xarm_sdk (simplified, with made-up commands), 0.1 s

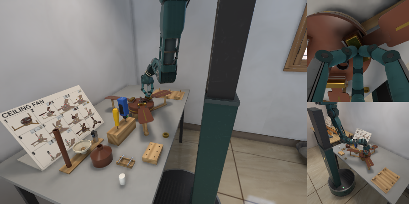R 336 -310 862, 0 -1 -100, -100 -4 0, 4, tips 0 -10 152, 9 5 152, -9 5 152. Base. Camera -65 596 1249, 34 -85 -41, -93 -36 -3
arm.set_servo_cartesian([336.2, -310.4, 862.2, 179.8, -0.3, -87.9])
arm.set_gripper_position(23)
arm.move_thumb(0.0, -10.0, 152.0)
arm.move_index(9.2, 5.3, 151.8)
arm.move_middle(-8.9, 5.1, 151.9)
base.move(0.0, 0.0, 0.0)

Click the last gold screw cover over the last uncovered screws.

arm.set_servo_cartesian([336.1, -311.0, 857.2, 179.8, -0.4, -87.9])
arm.set_gripper_position(27)
arm.move_thumb(0.0, -10.4, 152.3)
arm.move_index(9.1, 5.3, 152.7)
arm.move_middle(-9.5, 4.9, 152.1)
